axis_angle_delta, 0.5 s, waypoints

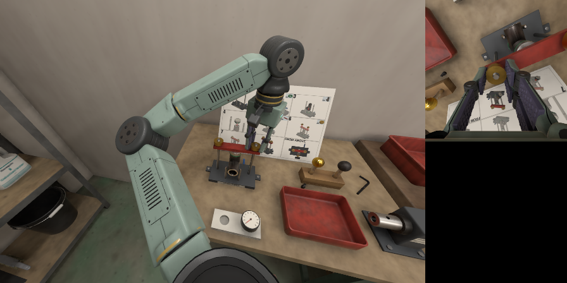R 605 -49 168, 0 0 -100, 44 90 0, 29. Base. Head 11 41. Camera 238 17 485, 74 15 -66, 20 -98 0

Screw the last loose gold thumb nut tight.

position: 0.0 -0.1 0.0; rotation: -0.69 -0.14 0.71 0.7; gripper: 4.0
base: 0.0 0.0 0.0
